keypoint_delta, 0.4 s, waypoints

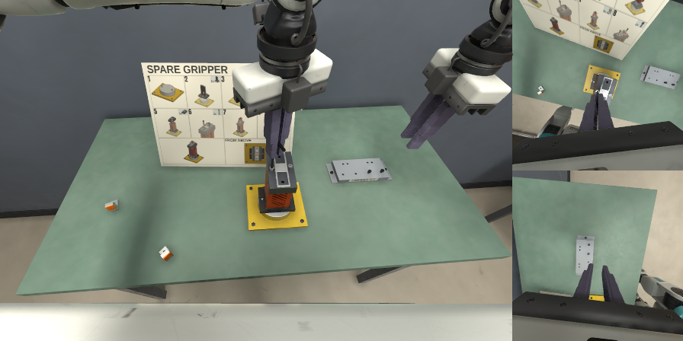R 351 347 338, 0 100 0, 0 0 -100, 22. L 35 308 272, 0 100 1, 89 0 46, 4. Base. Head 0 54. Camera 1358, 0 81 58, 100 0 0

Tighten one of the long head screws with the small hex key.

R500499500498501500498501500 L497500500499500481505500519 B500500500 E500499
